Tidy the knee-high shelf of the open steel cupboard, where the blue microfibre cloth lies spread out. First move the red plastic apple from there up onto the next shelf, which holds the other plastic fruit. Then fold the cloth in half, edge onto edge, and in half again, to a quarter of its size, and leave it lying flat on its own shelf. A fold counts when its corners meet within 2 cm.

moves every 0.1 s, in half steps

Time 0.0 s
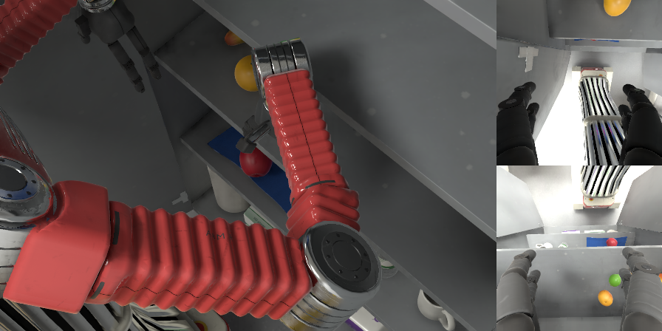C561 R493771411500600500430500572126t518426647i518574647m482574647r482426647e504696331 L422767459500600500570500428126t518574647i518426647m482426647r482574647e356735419

R498498500 L498498500
R472502503501506502500t500504500i500496500m500496500r500504500 L491506496506500493500t500496500i500504500m500504500r500496500
R431510512504518507500t500507500i500493500m500493500r500507500 L478516488517502482500t500493500i500508500m500508500r500492500
R414512515505526512500t500510500i500490500m500490500r500510500 L469522482523504475500t500490500i500510500m500510500r500490500
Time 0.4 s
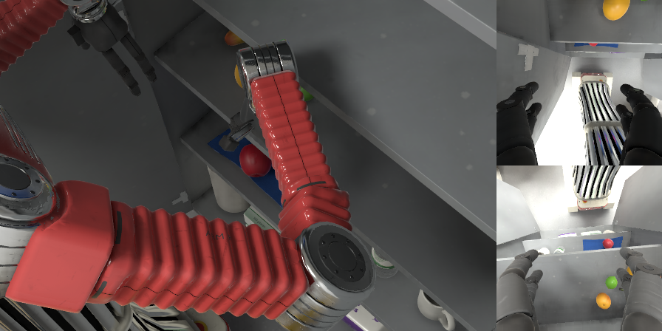C561 R484773413496600502437496578121t518431647i518568647m482568647r482432647e502699331 L419770458509599508569500428121t518569647i518432647m482432647r482568647e349736416

R427510512507530514500t500506500i500498500m500498500r500502500 L466522481523504473500t500489500i500510500m500510500r500490500
R452508511507532512500t500510502i500484503m500484503r500516503 L470518488523502473500t500491500i500510500m500510500r500490500
R467508510507532514500t500496500i500500499m500500499r500500499 L474516496525502473500t500493500i500511500m500511500r500489500
R475506508507532514500t500498499i500498499m500498499r500502499 L482500514525504473500t500495500i500511500m500511500r500489500e417482479
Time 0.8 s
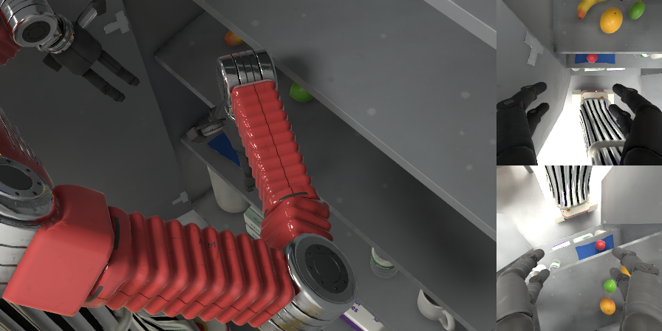C561 R474775415488599509458487590106t518437648i518559648m482559648r482441648e497705331 L414774457528593524567499426097t518557647i518444647m482444647r482556647e329734405

R479506509507532514500t500499499i500503498m500503498r500497498 L487482536525504473500t500495500i500511500m500511500r500489500e430482501
R482506508507532514500t500504500 L493478537517502480500t500494500i500511500m500511500r500489500e455488507
R483506508507532514500t500516502i500476502m500476502r500524502 L499488520509502490500t500493500i500511500m500511500r500489500e481494503
R486506507507532514500t500502500i500499500m500499500r500501500 Lt500492500i500512500m500512500r500488500
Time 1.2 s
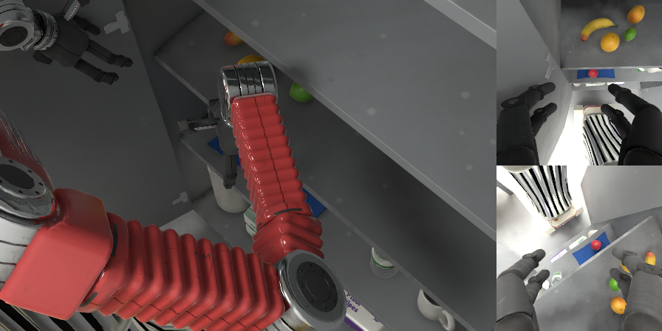C561 R470777417481597517482479596091t518444648i518552648m482552648r482448648e494708327 L413770463539586533566499424077t518550647i518457647m482457647r482543647e319731406

R486504505507532512500i500503499m500503499r500497499 L500498498500500500500t500491500i500512500m500512500r500488500
R486504505509532513500 Lt500491500i500512500m500512500r500488500
R486504507509532515500t500497499 L498498500t500491500i500512500m500512500r500488500
R490504508507532514500 Lt500491500i500505500m500505500r500495500
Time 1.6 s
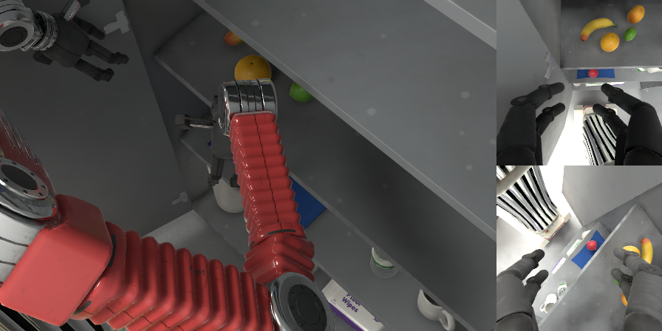C561 R467778419477594527505474596104t518440647i518560647m482560647r482440647e491711322 L413770463539586533566499425055t518540647i518469647m482469647r482531647e319731405

R490504508507532514500 Lt500491500i500506500m500506500r500494500
R488504507507532512500 Lt500490500
R488506505507532512500 Lt500499500i500502500m500502500r500498500
R488506505507530514500 Lt500490497i500516495m500516495r500484495
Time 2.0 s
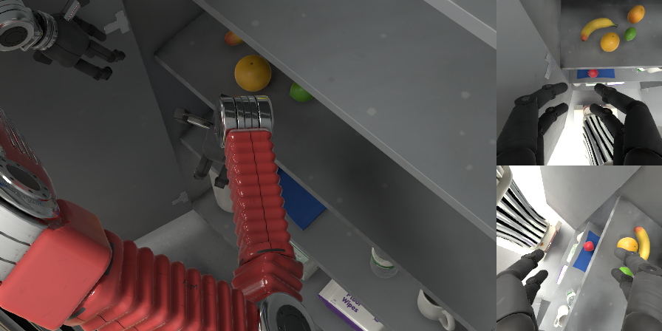C561 R465779421475589538534471589105t518439647i518561646m482561646r482439646e486715318 L413770463539586533566499425040t518531647i518475647m482475647r482525647e319731405

R490504506507532514500 Lt500497500i500501500m500501500r500499500
R490504506507532512500 Lt500495500i500498500m500498500r500502500
R490504506509532513500
R490504506509532515500
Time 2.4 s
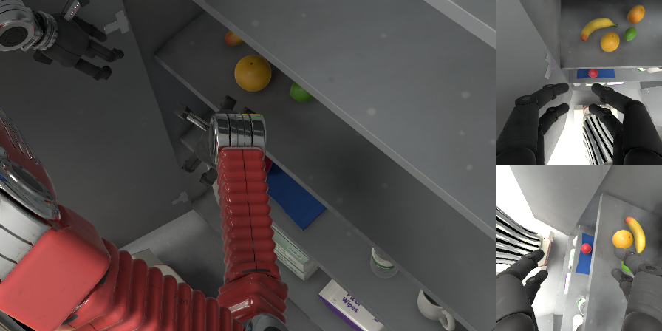C561 R463781423477584549557471577105t518439647i518561646m482561646r482439646e481718313 L413770463539586533566499425034t518525647i518476646m482476646r482524646e319731405

R490504506507532514500
R490504506507532512500
R490506508507532512500
R490506506507532514500
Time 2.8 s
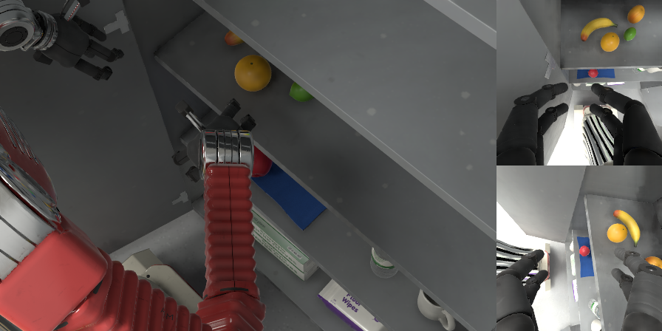C561 R461782425481579558577475559105t518439647i518561646m482561646r482439646e473722309 L413770463539586533566499425034t518525647i518475646m482475646r482525646e319731405

R490504506507532514500
R490504506507530512500
R488504507507532512500
R488504507507532512500e449520491
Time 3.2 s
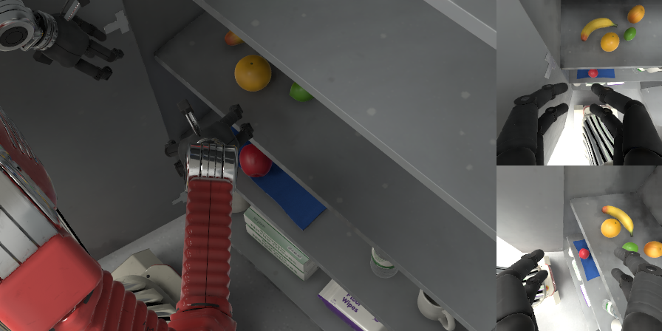C561 R459783426489574566591481537105t518439647i518561646m482561646r482439646e463727307 L413770463539586533566499425034t518525647i518475646m482475646r482525646e319731405

R490506508507532514500
R492504508507532514500
R488504507507532512500
R488504507507532512500
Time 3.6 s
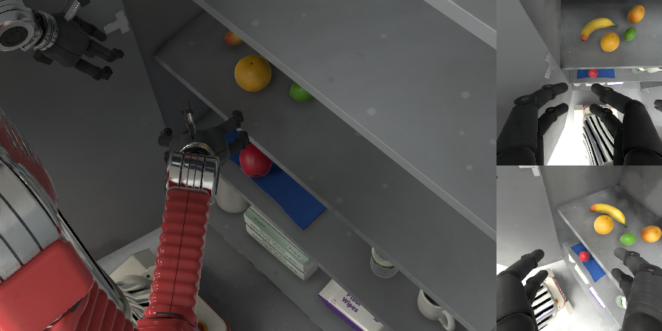C561 R457784428498570572598489514105t518439647i518561646m482561646r482439646e450731305 L413770463539586533566499425034t518525647i518475646m482475646r482525646e319731405

R490506506505532514500
R490504506507532514500
R490504508507532512500
R492502506504524507500
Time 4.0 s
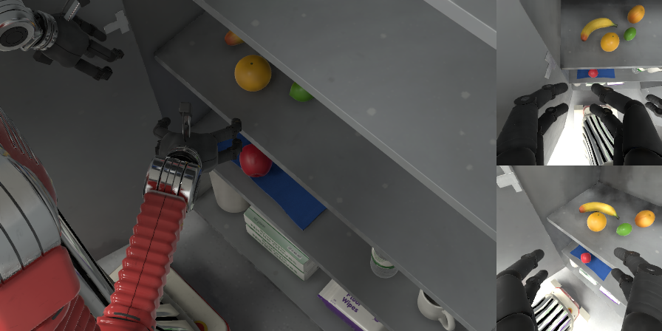C561 R455786430508567574600499491105t518439647i518561646m482561646r482439646e433734307 L413770463539586533566499425034t518525647i518475646m482475646r482525646e319731405

R495500503501512502500
hold
hold
hold
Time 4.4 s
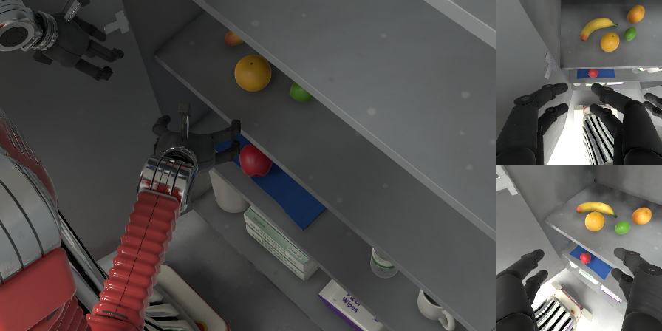C561 R455786430509566574599500488105t518439647i518561646m482561646r482439646e429734308 L413770463539586533566499425034t518525647i518475646m482475646r482525646e319731405

hold
hold
R500496500 L500496500
hold
R498496500
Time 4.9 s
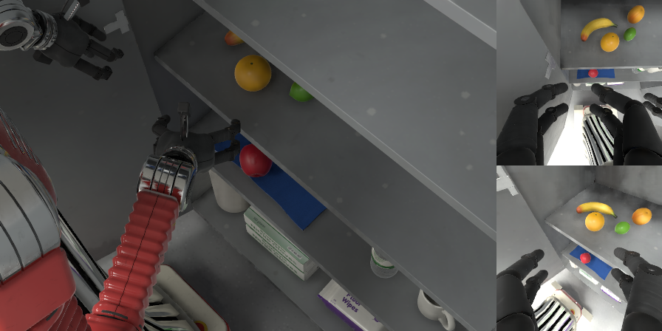C561 R455786430509566574599499488105t518439647i518561646m482561646r482439646e429734308 L413770463539586533566499425034t518525647i518475646m482475646r482525646e319731405

L498498500
hold
hold
R500502500 L500502500
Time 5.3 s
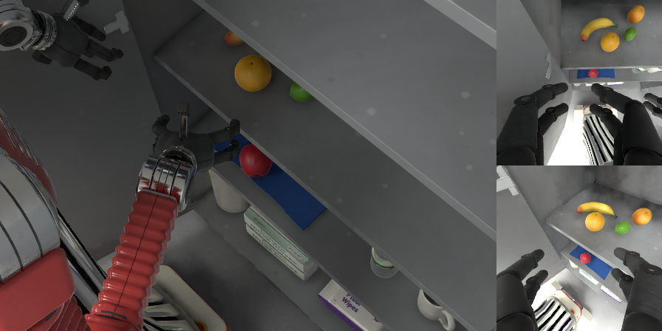C561 R455786430510566574599499488105t518439647i518561646m482561646r482439646e429734308 L413770463539586533566499425034t518525647i518475646m482475646r482525646e318731405

R500510500e493512502 L500510500e500512500
R500518500e487522503 L500518500e500522500
R500526500e485530502 L500524500e500530500
R500530500e487534503 L500530500e500534500
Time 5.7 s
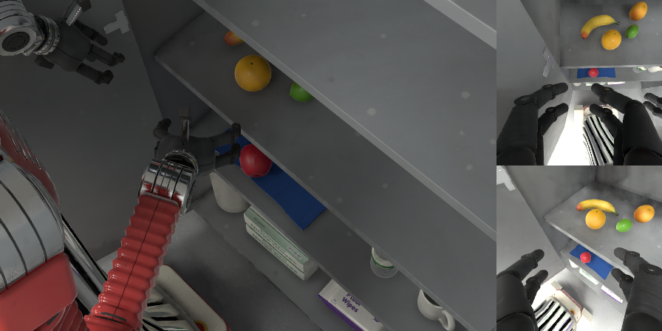C561 R455790430509566574599499488105t518439647i518561646m482561646r482439646e427738309 L413774463539586533566499425034t518525647i518475646m482475646r482525646e319735405

R500540498e487540503 L500540500e500540498
R500546500e489542503 L500546498e499542498
R498550500e488542505 L500550498e499542498
R500544500e491540504 L500546500e498540500
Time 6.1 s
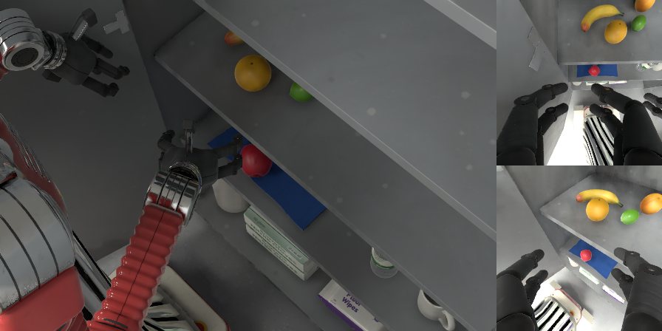C561 R455800430509566574599500488105t518439647i518561646m482561646r482439646e424747309 L413785463539586533566499425034t518525647i518475646m482475646r482525646e318744405

R500538500e493540502 L498540500e500540500
R500536500e493540502 L500536500e500540500
R500538500e493540502 L500536500e500540500
R500540500e493540502 L500538500e500540500
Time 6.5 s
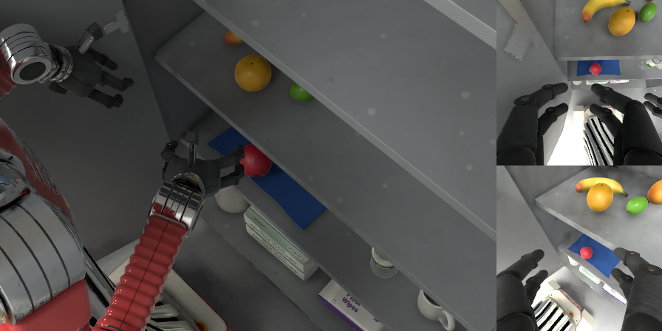C561 R455809430509566574599499488105t518439647i518561646m482561646r482439646e423756310 L413794463539586533566499425034t518525647i518475646m482475646r482525646e318753405

R498538500e493540502 L500538500e500540500
R498538500e493540502 L500540500e500540500
R500538498e493542502 L500538500e500542500
R500540498500500502500e496542501 L500540500e500542500
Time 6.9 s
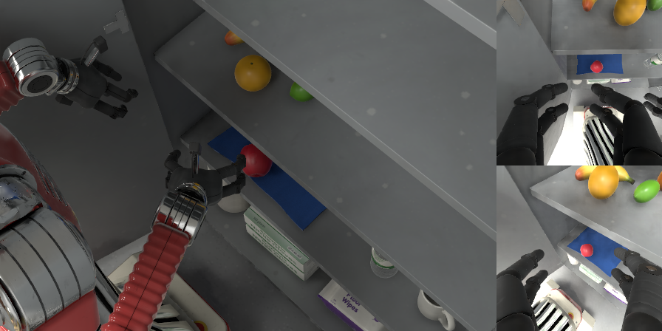C561 R455818430509566574599499488105t518439647i518561646m482561646r482439646e421764310 L413803463539586533566499425034t518525647i518475646m482475646r482525646e318762405

R500538500e496542501 L500538500e500540500
R500542500e495542503 L498540500e500540500
R500540500e493542502 L498540500e500542500
R498542500e494542500 L500542500e500542500
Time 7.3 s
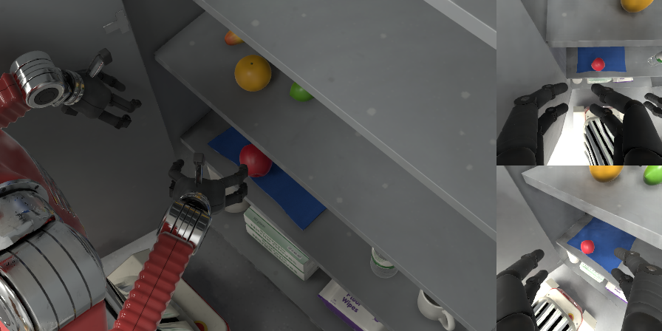C561 R455827430509567574599500488105t518439647i518561646m482561646r482439646e420773311 L413812463539586533566499425034t518525647i518475646m482475646r482525646e318771405

R498540500e496542501 L500540498e500542500
R500540500e496540501 L500540498e500540500
R500538500e495540503 L498538500e500540500
R500540500e495540503 L500540500e500540500
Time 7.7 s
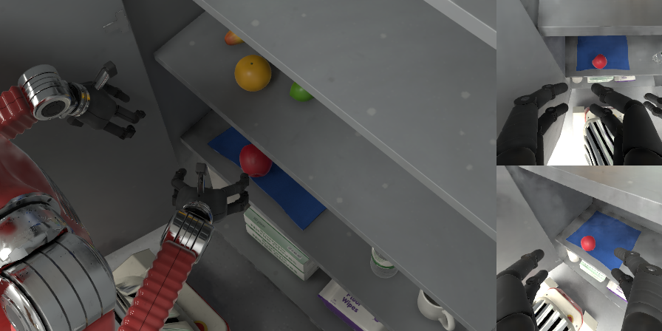C561 R455837430509567574599500488105t518439647i518561646m482561646r482439646e419783311 L413821463539586533566499425034t518525647i518475646m482475646r482525646e318780405

R500538500e494540500 L500538500e502540500
R500538498e496540501 L500538500e500540500
R500538498e496540501 L500538500e500540500
R500538500e495540503 L500540500e500540500
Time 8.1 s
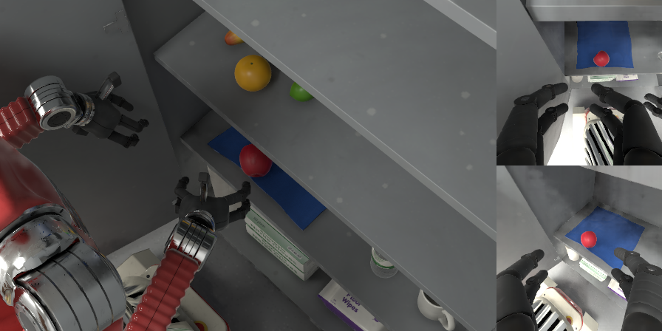C561 R455846430509567574599500488105t518439647i518561646m482561646r482439646e418791312 L413830463539586533566499425034t518525647i518475646m482475646r482525646e318788405

R500540502e495540503 L498542500e500540500
R500536502e495538503 L498536500e500538500
R500536500e493538502 L500536500e500538500
R500538500e493538502 L500538500e502540500
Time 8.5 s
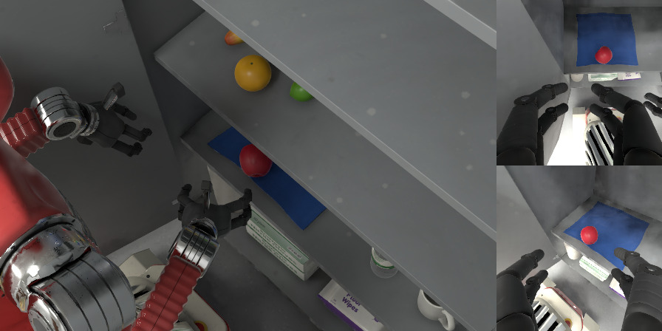C561 R455854430509567574599500488105t518439647i518561646m482561646r482439646e417800312 L413839463539586533566499425034t518525647i518475646m482475646r482525646e318797405

R500540500e493540502 L500540500e500540500
R500538500e493540502 L500538500e500540500
R500536498e493540502 L500536500e502540500
R500530500e491538502 L500528500e501540502
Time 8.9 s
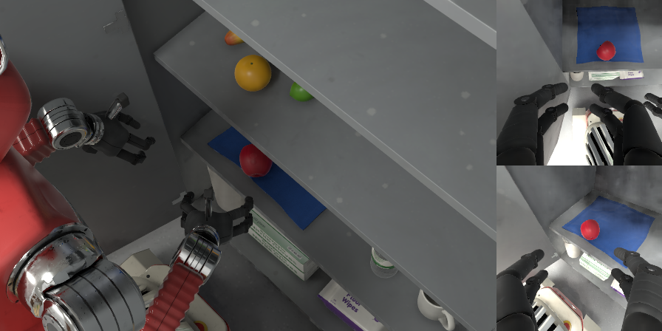C561 R455863430509567574599500488105t518439647i518561646m482561646r482439646e416809313 L413848463539586533566499425034t518525647i518475646m482475646r482525646e318806405

R500520500e491530502 L500520500e501532502
R500512500e491518504 L500512500e500520500
L500504500e500506500
L500502500
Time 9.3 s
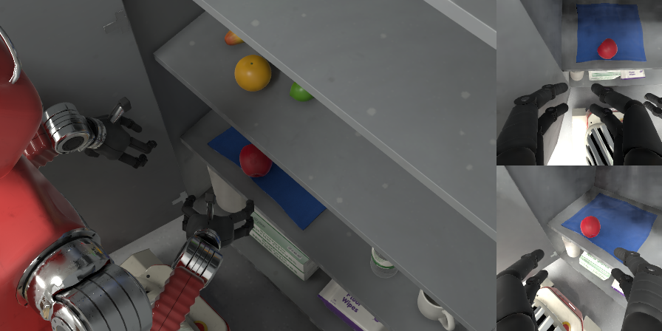C561 R455866430509567574599500488105t518439647i518561646m482561646r482439646e414813314 L413851463539586533566499425034t518525647i518475646m482475646r482525646e318810405

R500500500
hold
hold
hold
Re515502491
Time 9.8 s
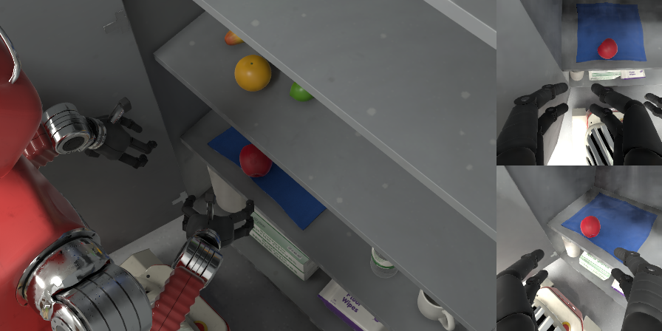C561 R455866430509567574599500488105t518439647i518561646m482561646r482439646e414813314 L413851463539586533566499425034t518525647i518475646m482475646r482525646e318810405

Re537504483
Re553504476
Re559504478
Re561502480
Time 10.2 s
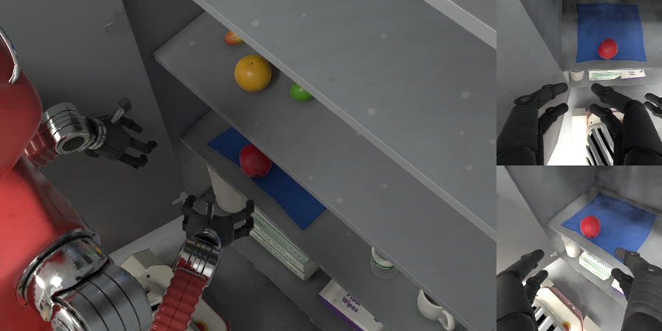C561 R455866430509567574599500488105t518439647i518561646m482561646r482439646e424814310 L413851463539586533566499425034t518525647i518475646m482475646r482525646e318810405

Re560500484
R507506522498502500500e542506515
R519520556496506501500e517516562
R528528579491510502500e503520594
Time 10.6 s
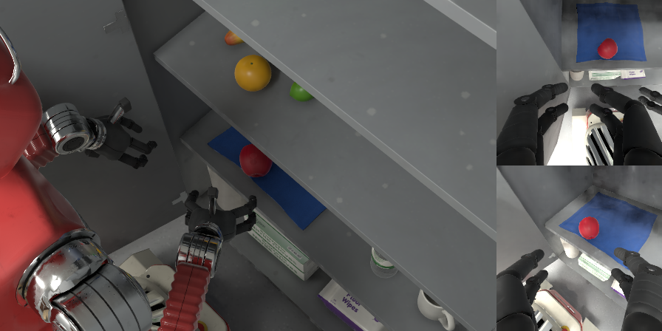C561 R457869435511568573599500486105t518439647i518561646m482561646r482439646e432815314 L413851463539586533566499425034t518525647i518475646m482475646r482525646e318810405

R531530582489510501500
R529528580491510502500
R530528584491510502500
R530528584489510501500
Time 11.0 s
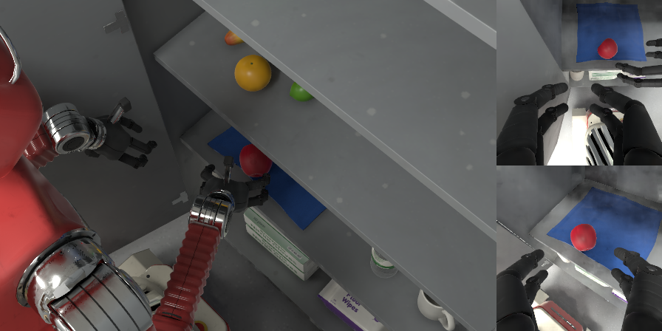C561 R463875451514572568598500479105t518439647i518561646m482561646r482439646e433817336 L413851463539586533566499425034t518525647i518475646m482475646r482525646e318810405

R531528582489510501500e518486610
R520520559494508500500e522486576
R510506525
R500500502
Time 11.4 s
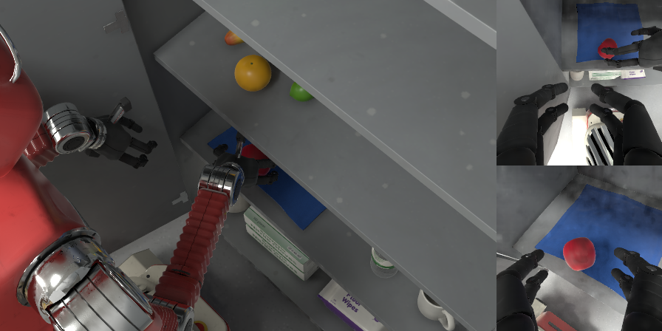C561 R469881466518576562596500473105t518439647i518561646m482561646r482439646e436815353 L413851463539586533566499425034t518525647i518475646m482475646r482525646e318810405

hold
hold
hold
hold
R502498499
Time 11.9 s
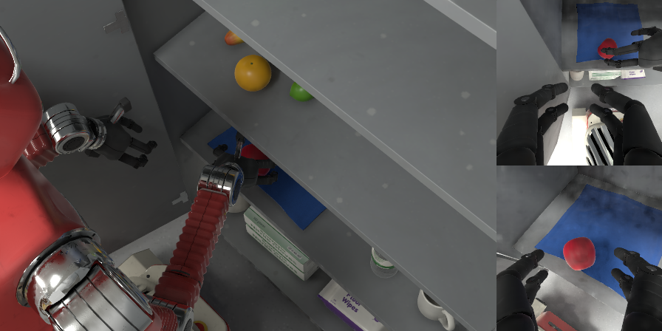C561 R469881466518576562596500473105t518439647i518561646m482561646r482439646e436815352 L413851463539586533566499425034t518525647i518475646m482475646r482525646e318810405

hold
hold
R500500500
R502514509
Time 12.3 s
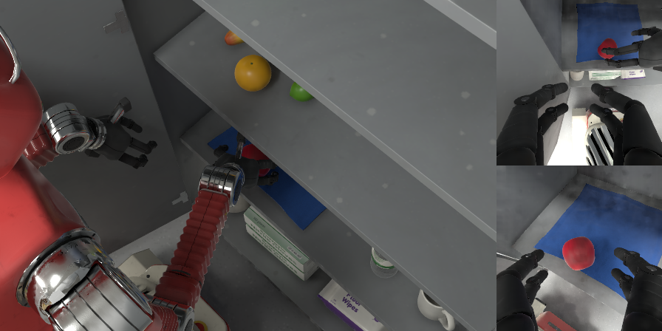C561 R469881466518576562596500473105t518439647i518561646m482561646r482439646e437815352 L413851463539586533566499425034t518525647i518475646m482475646r482525646e318810405

R504526517e522492526
R505532522e534490529
R507534520e537488532
R507536520e532486537
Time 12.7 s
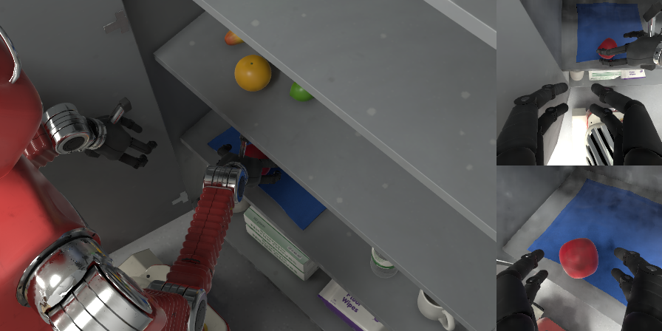C561 R470889470518576562596499473105t518439647i518561646m482561646r482439646e442813359 L413851463539586533566499425034t518525647i518475646m482475646r482525646e318810405

R507534520e524482543
R505534522e521480549
R505530520e520476550
R503516511e513484532
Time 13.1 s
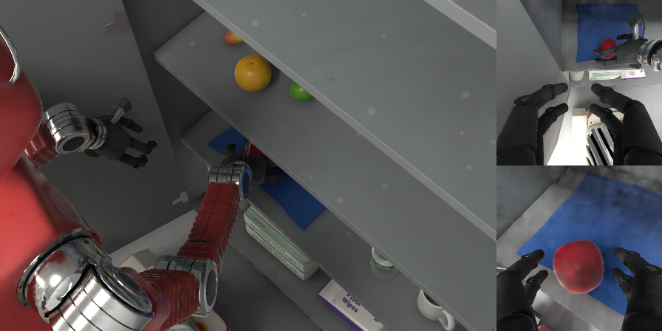C561 R472896475518576562596499473105t518439647i518561646m482561646r482439646e447808369 L413851463539586533566499425034t518525647i518475646m482475646r482525646e318810405

Re505494512
R498498500
Rt500503500i500498500m500498500r500502500
Rt500507500i500494500m500494500r500506500
Rt500510500i500491500m500491500r500509500
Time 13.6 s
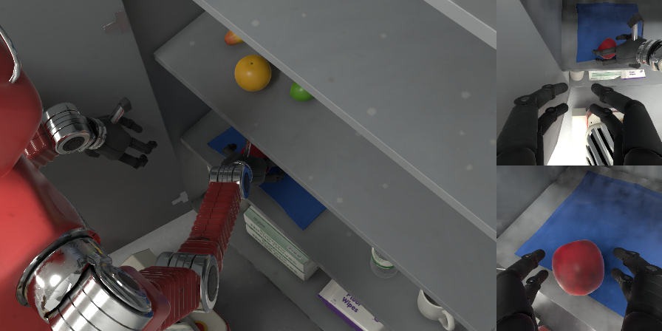C561 R472897475518576562596500473101t518442647i518559646m482559646r482441646e448808370 L413851463539586533566499425034t518525647i518475646m482475646r482525646e318810405

Rt500510500i500489500m500489500r500511500
Rt500507500i500489500m500489500r500511500
Rt500505500i500488500m500488500r500512500
Rt500504500i500489500m500489500r500511500
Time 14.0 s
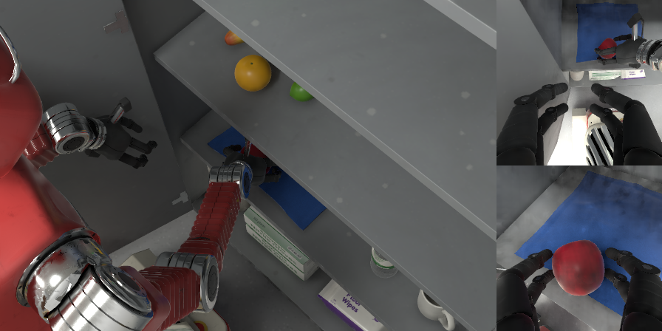C561 R472897475518576562596500473078t518452647i518546646m482546646r482454646e448808370 L413851463539586533566499425034t518525647i518475646m482475646r482525646e318810405

Rt500505500i500495500m500495500r500505500
Rt500507500i500496500m500496500r500504500
Rt500498500i500499500m500499500r500501500
Rt500502500i500489499m500489499r500511499
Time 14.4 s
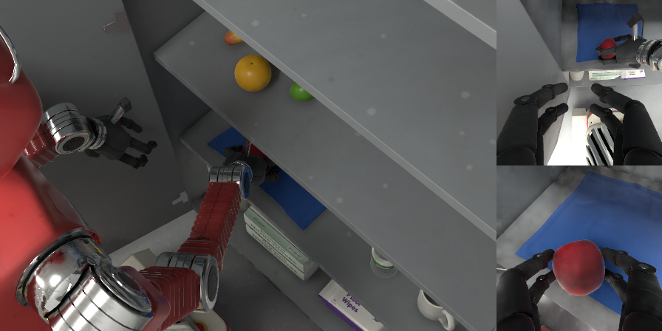C561 R472897475518576562596500473069t518456647i518541646m482541646r482459646e448808370 L413851463539586533566499425034t518525647i518475646m482475646r482525646e318810405

Rt500509499i500479497m500479497r500520497
Rt500515498i500474495m500474495r500526495
Ri500477496m500477496r500527495
hold
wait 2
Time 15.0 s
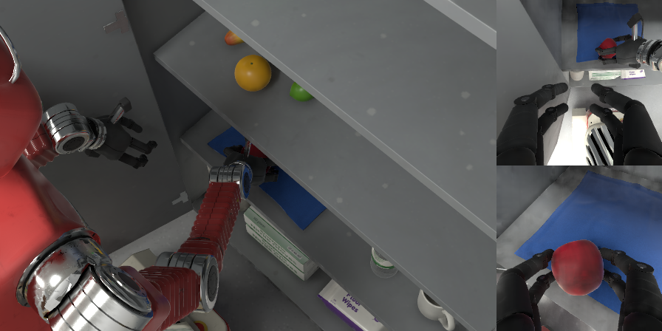C561 R472897475518576562596500473066t519456646i518538646m482538646r482460646e448808370 L413851463539586533566499425034t518525647i518475646m482475646r482525646e318810405

Ri500477495e513500499
Re521498499
Re523496500
Re522496501
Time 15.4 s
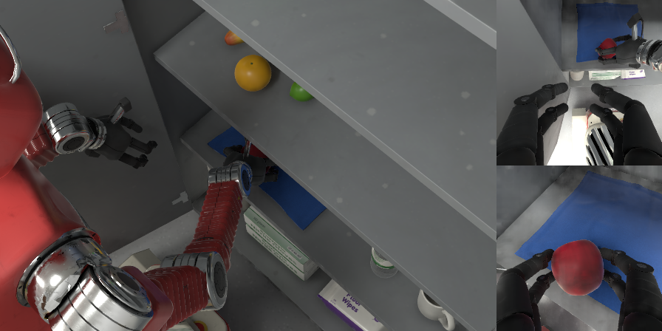C561 R472897475518576562596499473066t519456646i518538646m482538646r482460646e451807370 L413851463539586533566499425034t518525647i518475646m482475646r482525646e318810405

R499492498
R494470490e520510468
R488446483500502502500e520518443
R492440457500506502500e515528417
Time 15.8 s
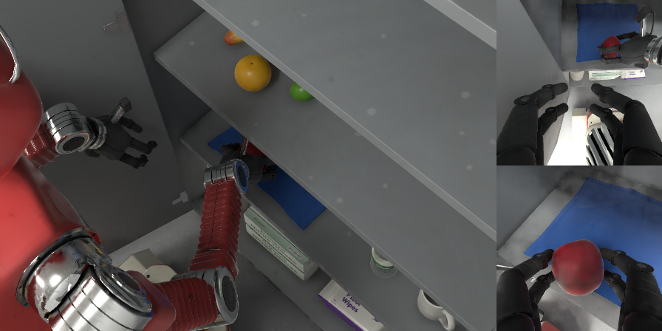C561 R470889472518576562596500471066t519456646i518538646m482538646r482460646e455809363 L413851463539586533566499425034t518525647i518475646m482475646r482525646e318810405

R497444431500510500500e505530400
R504454410500514500500e498526392
R508460403500516500500e491518395
R509464397500516498500e488512392
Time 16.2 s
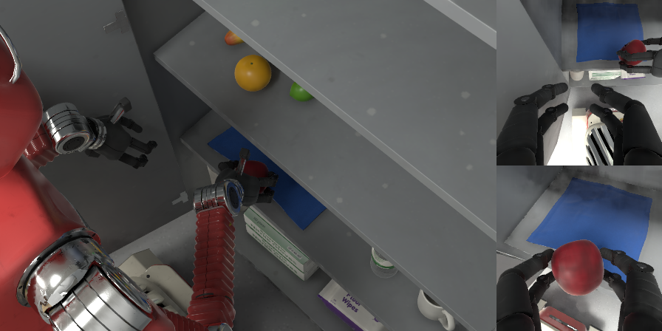C561 R471881455523577560593500463066t519456646i518538646m482538646r482460646e455815341 L413851463539586533566499425034t518525647i518475646m482475646r482525646e318810405

R511464398500518498500e485506397
R510460402502518499500e483500403
R512452404503518497500e481494404
R514440411505520495500e477490412
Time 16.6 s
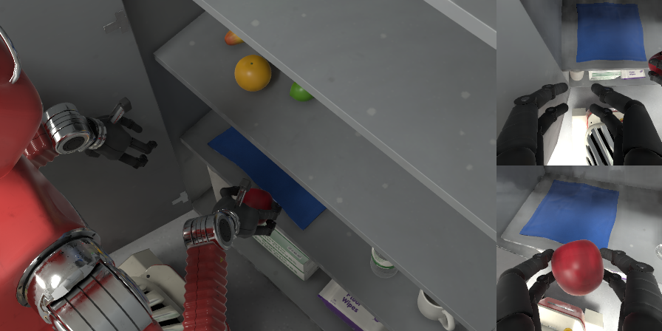C561 R473870431533575557587500450066t519456646i518538646m482538646r482460646e452815319 L413851463539586533566499425034t518525647i518475646m482475646r482525646e318810405

R514428421508522492500e471488420
R516416438511522488500e469490436
R518408453512520486500
R519400466514520485500
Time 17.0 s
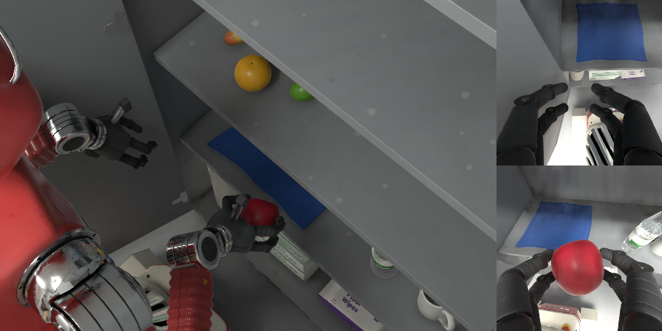C561 R476855420545569557579498439066t519456646i518538646m482538646r482460646e446812304 L413851463539586533566499425034t518525647i518475646m482475646r482525646e318810405

R518396476517520484500e464494479
R519394482517520484500e468498488
R519394482515520483500e468500496
R519396482515520483500e469502500
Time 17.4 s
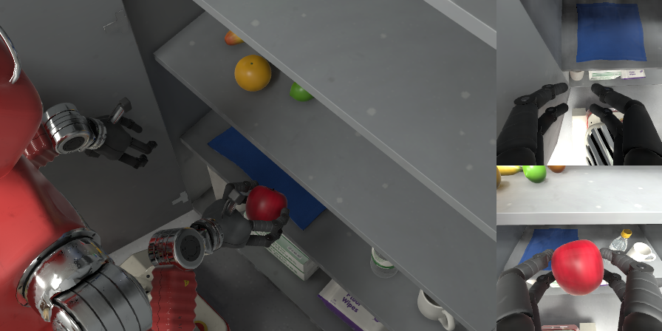C561 R481829414562554556568497427066t519456646i518538646m482538646r482460646e439811301 L413851463539586533566499425034t518525647i518475646m482475646r482525646e318810405

R518398484517520484500e471504507
R524394487517520484500e477508519
R531400493514520487500e487512536
R549414508507518496500
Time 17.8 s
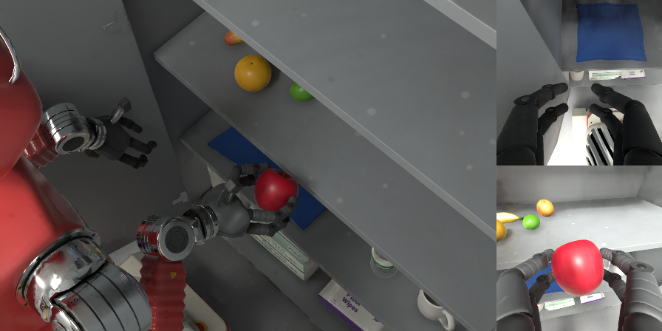C561 R488807412575542551557500418066t519456646i518538646m482538646r482460646e435813305 L413851463539586533566499425034t518525647i518475646m482475646r482525646e318810405

R572432524499516506500
R589460539492514516500e553520625
R591484548486510523500e567508628
R594494553484508529500e573494628
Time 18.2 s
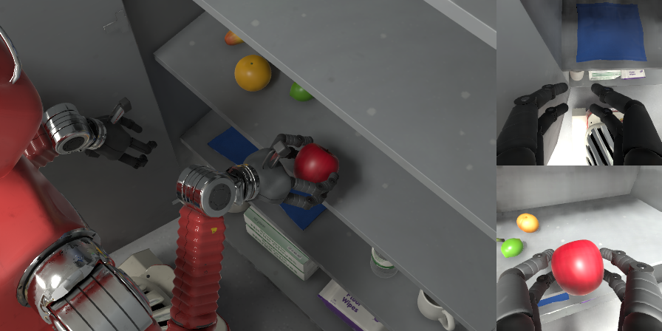C561 R507801420573555541549500413066t519456646i518538646m482538646r482460646e445817329 L413851463539586533566499425034t518525647i518475646m482475646r482525646e318810405

R594498554484506529500e573480619
R594500554484506529500e573470613
R585506548485506527500e566464597
R563516535489504520500e546470563
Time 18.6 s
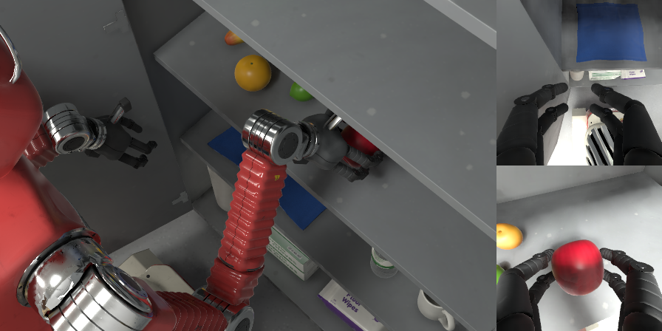C561 R524802430562572531545500411066t519456646i518538646m482538646r482460646e461811353 L413851463539586533566499425034t518525647i518475646m482475646r482525646e318810405

R536528519495502513500
R515532506
R504532501500500500500
R500520500
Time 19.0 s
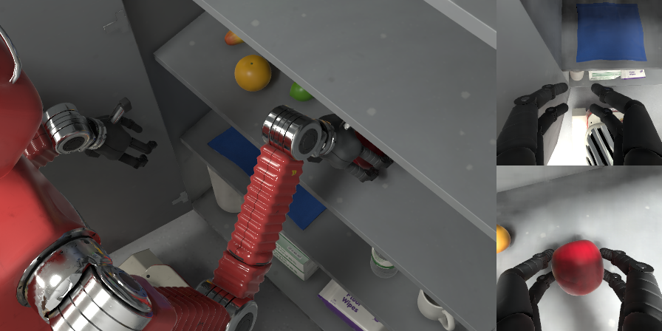C561 R529810433558577529544500410066t519456646i518538646m482538646r482460646e462810356 L413851463539586533566499425034t518525647i518475646m482475646r482525646e318810405

R498506500
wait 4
Rt500508500i500487498m500487498r500515498
Rt500501500i500499500m500499500r500501500
Rt500499500i500501500m500501500r500499500
hold
